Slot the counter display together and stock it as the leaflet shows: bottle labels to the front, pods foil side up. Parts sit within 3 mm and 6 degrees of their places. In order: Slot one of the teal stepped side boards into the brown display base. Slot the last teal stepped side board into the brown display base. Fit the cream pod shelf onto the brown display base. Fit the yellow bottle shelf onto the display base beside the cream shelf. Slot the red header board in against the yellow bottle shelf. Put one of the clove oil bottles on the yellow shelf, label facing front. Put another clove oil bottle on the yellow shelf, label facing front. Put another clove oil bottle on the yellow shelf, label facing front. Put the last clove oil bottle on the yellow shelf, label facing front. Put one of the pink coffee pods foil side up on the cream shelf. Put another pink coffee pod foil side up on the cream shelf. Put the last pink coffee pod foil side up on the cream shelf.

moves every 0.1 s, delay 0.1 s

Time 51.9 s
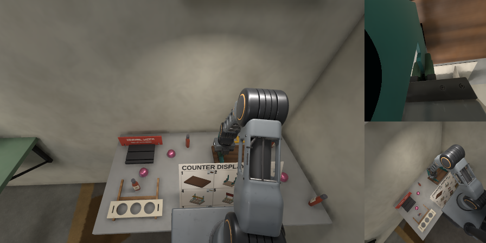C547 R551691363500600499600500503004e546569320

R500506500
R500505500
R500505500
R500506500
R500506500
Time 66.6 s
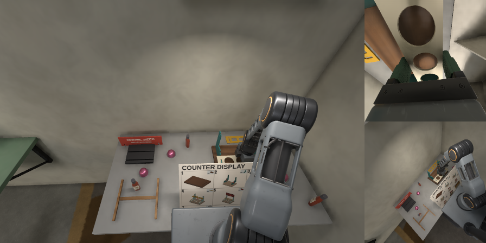C547 R578696354500600498503498400071e563571318

R500503500
R500504500
R500505500
R500505500
R500505500
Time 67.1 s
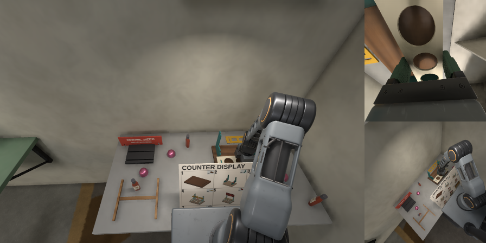C547 R578698354500600498503498400071e563573319

R500504500
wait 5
R500500500500500500500
hold
hold
hold
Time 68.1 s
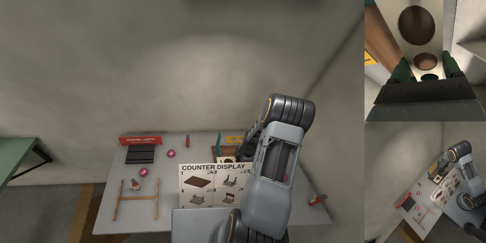C547 R578699354500600498503498400071e564574319

R500500500500500500514
R500500500500500500512
hold
hold
hold
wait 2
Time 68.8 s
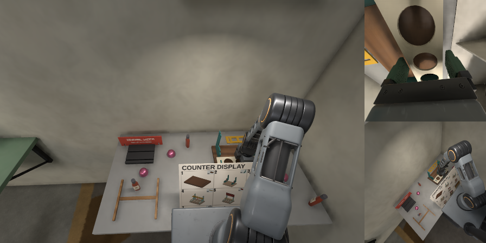C547 R578699354500600498503498400083e564574319

hold
R500491500
R500480502
R502471509
R504466519499500500489
R507471532
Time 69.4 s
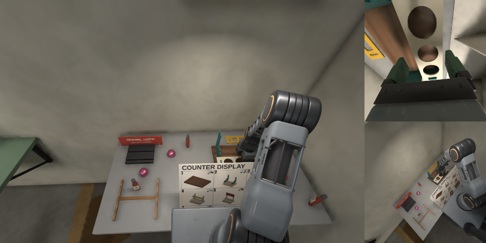C547 R578689356500600498503498400083e562569316

R509479542500500500500
R510488547
R511493549
R511497549
R511502549501500500500
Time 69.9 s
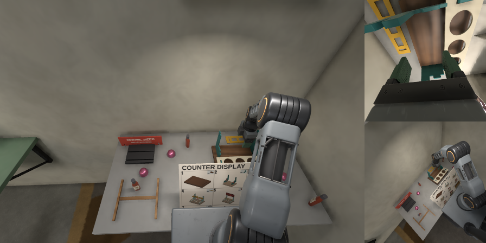C547 R584680380500600498503498400072e562574320

R510512546
R509522542
R506534530501499500500
R504541518
R502537507
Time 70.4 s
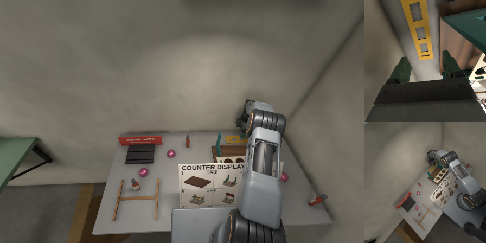C547 R588689400500600498504498400072e564598331

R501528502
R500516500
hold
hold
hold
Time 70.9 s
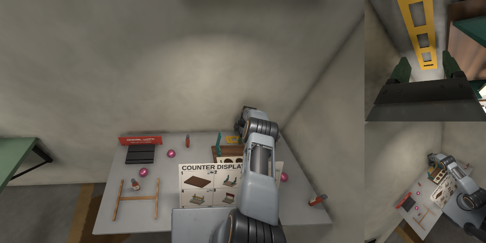C547 R588701402500600499504499400072e565609333

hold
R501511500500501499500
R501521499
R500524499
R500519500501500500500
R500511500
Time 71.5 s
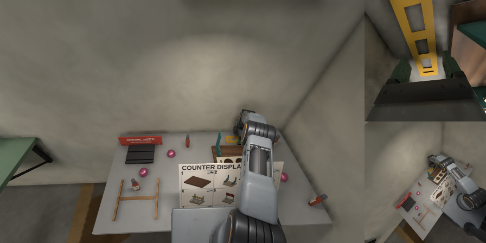C547 R589707402501600499503499400072e565615334

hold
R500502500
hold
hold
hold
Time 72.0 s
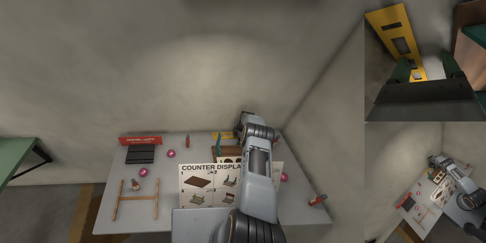C547 R589710402500600500503500400072e565616334

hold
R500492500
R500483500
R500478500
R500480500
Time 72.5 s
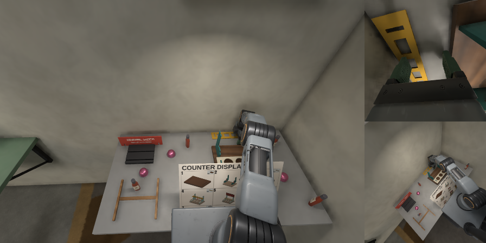C547 R589707402501600500503500400072e565613334

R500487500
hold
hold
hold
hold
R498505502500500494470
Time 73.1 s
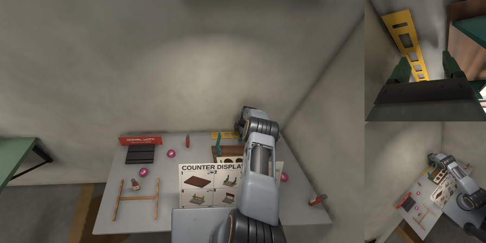C547 R589701402501600500503499400072e565608333

R497509505500500487500
R495510507500499485500
R496507507501499487500
R498504504501499492500
hold
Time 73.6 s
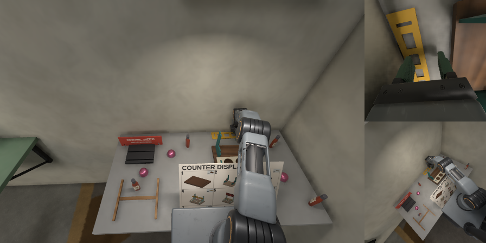C547 R587705404520598500503499400048e559611335

hold
hold
R499505500
R498511501
R498513501
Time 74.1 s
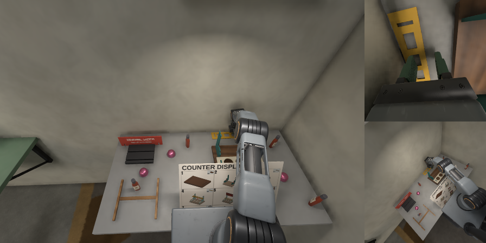C547 R587706405522597500504499400042e559612335

R499511501
R500507500
hold
R500501500500500500460
R500501499500500500460
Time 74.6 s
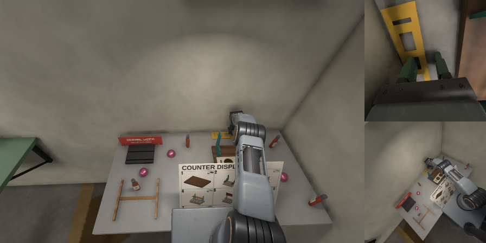C547 R586710405522597500504499400042e558616336

R500501499500500500460
R500501500500500500463
hold
hold
hold
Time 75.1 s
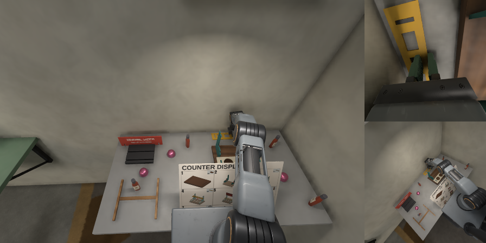C547 R586710405522597500504499400014e558616336

hold
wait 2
R500495499
R500489497
R501485496
R501485495
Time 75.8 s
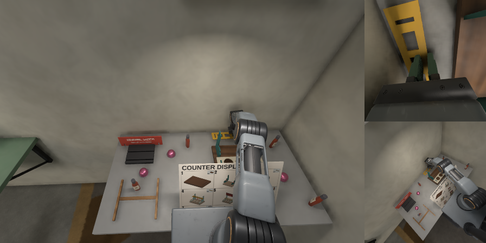C547 R586707404522597500504499400014e558613336

R500490497
hold
hold
hold
hold
R500489500
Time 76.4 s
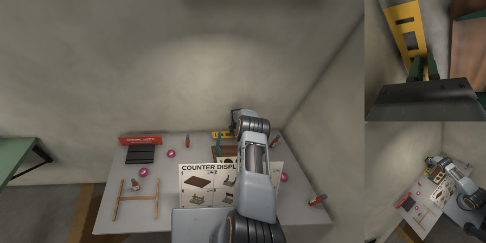C547 R586704403522597500504499400014e558608335

R501477500
R501464500
R500455500
R500449499
R500447497
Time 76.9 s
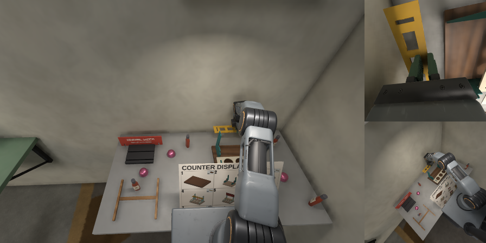C547 R587687403522597501504500400014e558597333

R500449493
R499452487499501500500
R498464472
R498476457
R498483450
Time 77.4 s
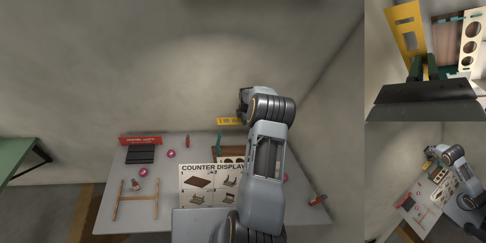C547 R586663393522597500503499400014e556576324

R498484449499501500500
R498487450
R498494454499501501500
R498517468
R499541483499501500500
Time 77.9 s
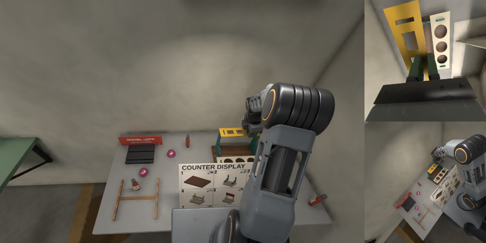C547 R585658368522598500502499400014e554557307

R500552494
R500550498
R499540498
R499529499501500501500
R500515500
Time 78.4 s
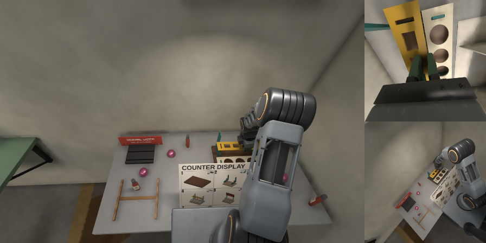C547 R584682365522598498502498400014e557566316

hold
R500500500
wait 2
R500500501500499500500
R500500504500499499500
R500502505500499499500
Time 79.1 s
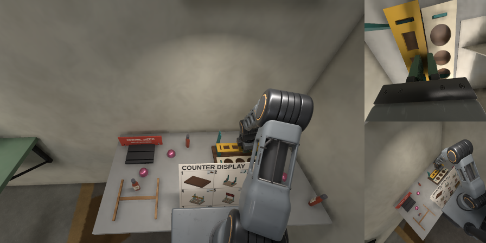C547 R585685365522598499502499400014e558569317

R500504503
R500505500
R500505500
R500505500
hold
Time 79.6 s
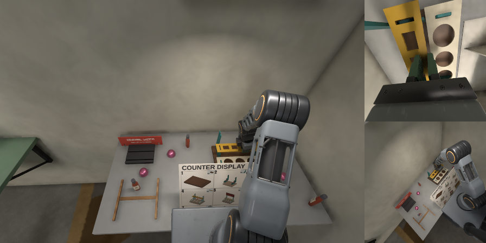C547 R585687366522597499503499400014e558570319

R500501500
R500501500
R500502500
R500503500
R500504500
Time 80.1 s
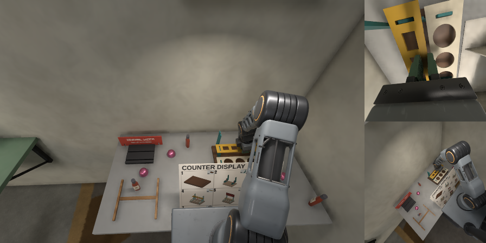C547 R585688366522597499503499400014e559571319

R500505500
R500505500
R500505500
R500504500
hold
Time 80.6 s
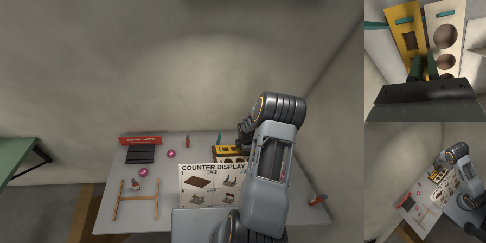C547 R585690366522597499503499400014e559573321

hold
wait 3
R500501500499500500517
hold
hold
hold
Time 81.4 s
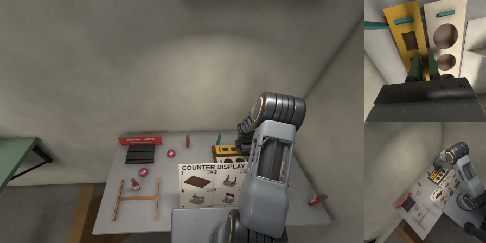C547 R585691366522597499503498400021e559573321

hold
hold
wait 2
R500489500
R500476500
R496463501501500499500
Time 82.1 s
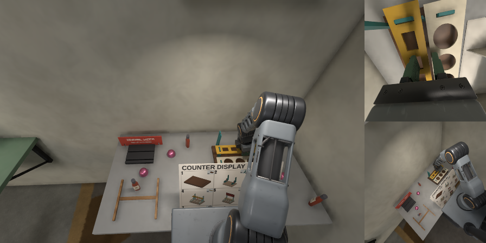C547 R585690366522597499503498400031e559572320

R490457502
R480456504500501500500
R470460507501501500500
R460469509501501501500
R454477510501501502500
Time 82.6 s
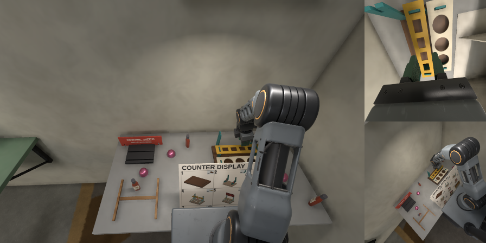C547 R576668368523597501502500400031e551559310

R450485510501501503500
R448491510501500503497
R447496511501500503500
R447499511501500503507
R447502511501500504500
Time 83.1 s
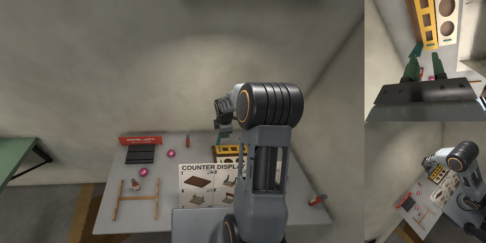C547 R549660374519598502501502400031e539556308

R447504510501500504500
R448506510
R447507510500500503500
R448508510500500504500
R449508511500500504500
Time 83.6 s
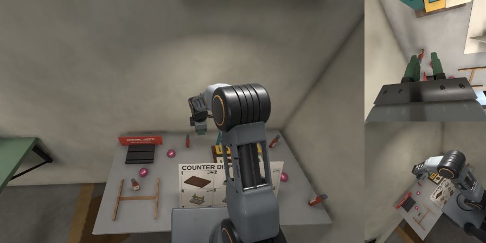C547 R523662379515599504501503400028e528561312

R448509511500500503500
R448510510500500503500
R448510510500500503500
R449510510499500503500
R448511510499499504500
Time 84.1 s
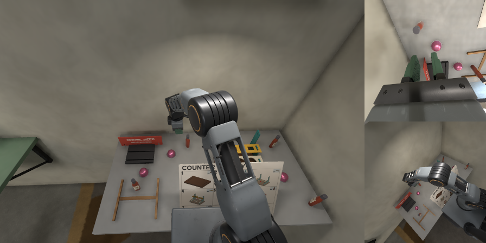C547 R492667385509600503501503400028e515571318

R448512510499499504500
R448513510499499503500
R449514510499499503500
R453518509499499503500
R459521508499499502500
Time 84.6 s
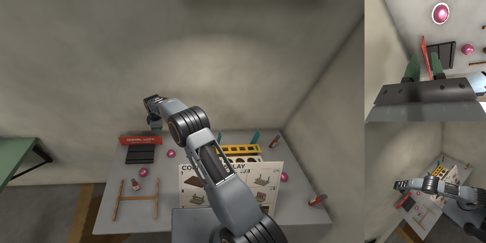C547 R467672390504600501502501400028e502590323

R475525505
R491526502500500501500
R500516501
hold
hold
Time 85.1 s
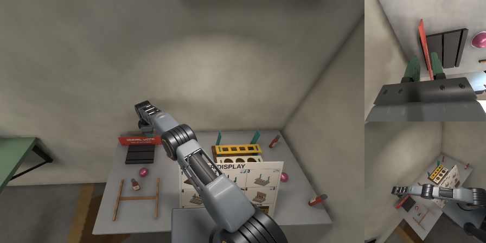C547 R452684392502600499503499400028e496610325

hold
hold
R501500500
R501502500
R501513499
R501524498
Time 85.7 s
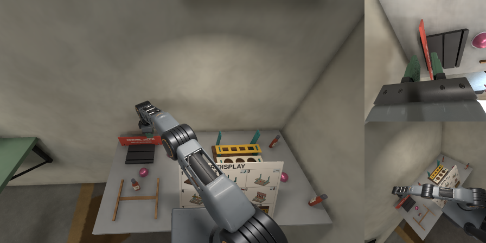C547 R453685392501600499503499400028e496610325

R500529498
R500525499
R500514500
hold
R500500500
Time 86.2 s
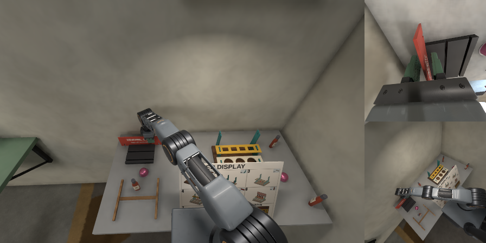C547 R453697392502600499503499400028e496619325

R500500500500500500472
hold
hold
hold
hold
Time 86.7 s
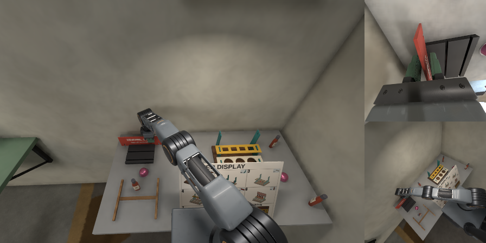C547 R453697392502600499503499400019e496619325

hold
hold
hold
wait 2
R500489500
R501477500
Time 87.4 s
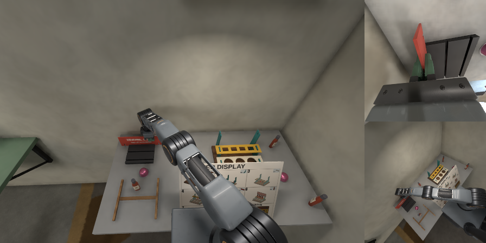C547 R453697392502600499503499400004e496619325

R504464500
R510456500
R521455499
R532459498
R539465498
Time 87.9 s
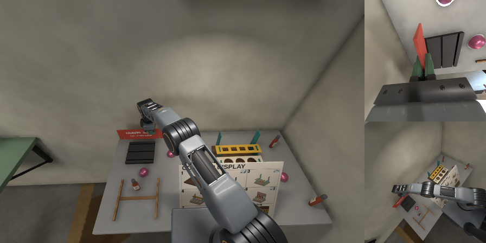C547 R457678391501600500503500400004e499599324

R544470498
R546474498
R548477498
R549480497
R551482497
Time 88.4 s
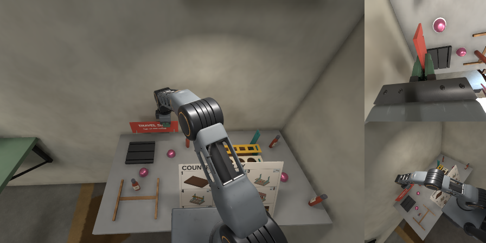C547 R481662390501600500503500400004e512577321

R552484498
R551486498
R552487498
R552487498
R552488497500500501500
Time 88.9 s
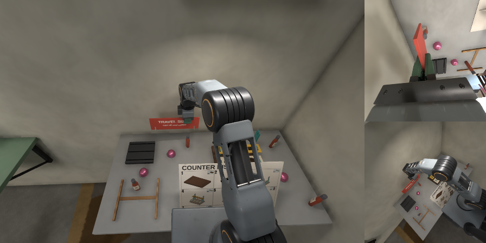C547 R505655389501600499503499400004e526565316

R553489497
R553490497
R552491497
R552491498
R552491497
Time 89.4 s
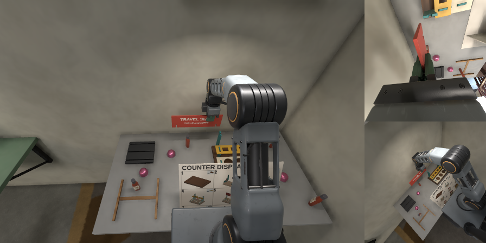C547 R537648387500600499503499400004e538560312

R552492497
R552493497
R553493497
R553495498
R552497497
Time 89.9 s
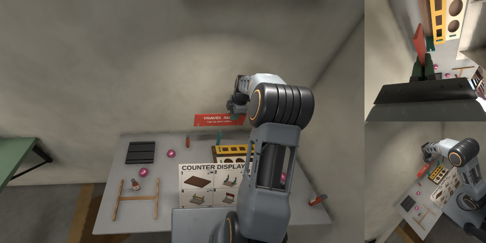C547 R565644385500600499503499400004e550559310

R552501497
R549508497500501500500
R542517497
R525523499
R508524500
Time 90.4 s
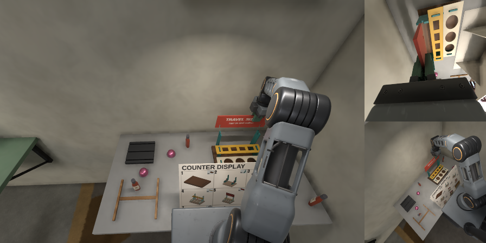C547 R592647383499600499502499400004e562565312

R499515500
hold
hold
hold
hold
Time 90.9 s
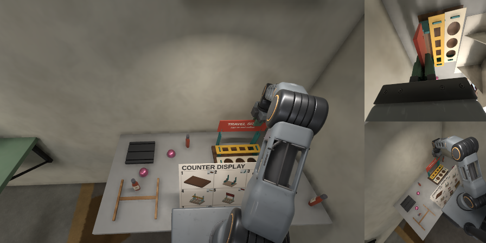C547 R594654383500600499502499400004e563567314

hold
R499500499500499500500
R498502499
R498504500
R499506500
R500505500
R501503500
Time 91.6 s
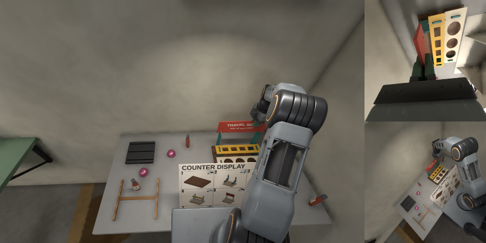C547 R593655383500600499503499400004e563568314

R500502500
hold
R500502500
R500503500
R500504500
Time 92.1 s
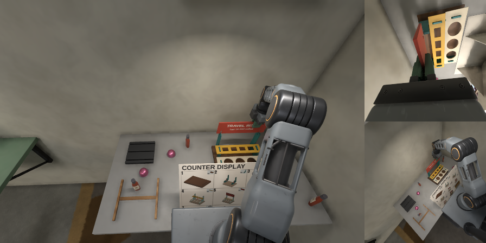C547 R593657383500600499503499400004e564568315

R500505500
R500505500
R500505500
R500504499
R500504499
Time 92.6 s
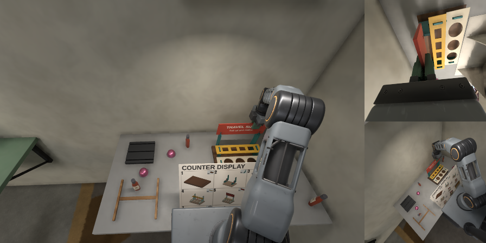C547 R593659383500600499503499400004e564569316

R500505500
R500505500
R500505500
R500505500
R500505500
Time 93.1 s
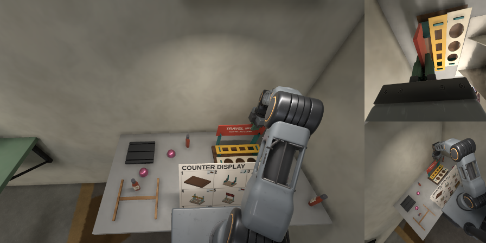C547 R593662383500600499503499400004e564570316

R500505500
R500505500
R500504500
R500504500
R500505500
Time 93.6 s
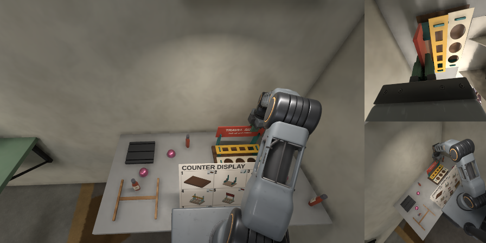C547 R593665383500600499503499400004e565572317

R500505500
R500505500
R499504499
R499503499
R500501500
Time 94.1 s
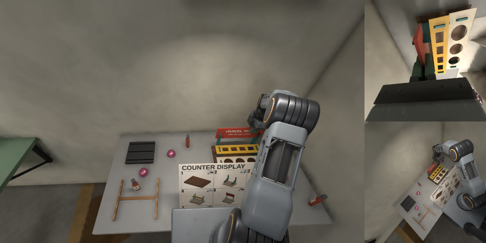C547 R593668383500600499503499400004e565573318

hold
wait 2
R500501500500500500518
hold
R499501500500500501500
hold
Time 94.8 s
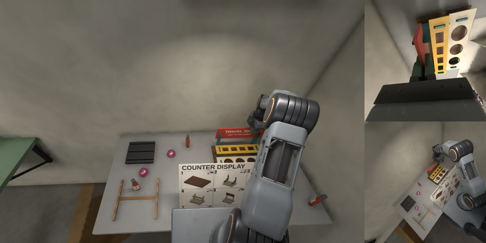C547 R593668383501600499503499400004e565573318

R500501500
hold
hold
hold
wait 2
R500489500
